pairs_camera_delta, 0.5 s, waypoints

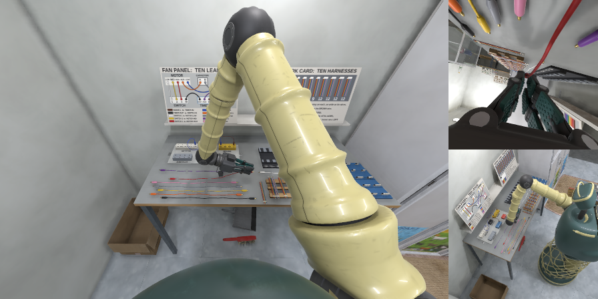R 123 97 752, 94 29 20, 4 -66 75, 8. Base. Head -18 40. Camera 639, 0 -77 -64

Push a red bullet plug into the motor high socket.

position x=-105 y=-82 z=+24 rotation rx=+20.2 ry=+3.0 rz=+27.7 grip=-8 | base forward=+0 left=+0 turn_left=+0.0
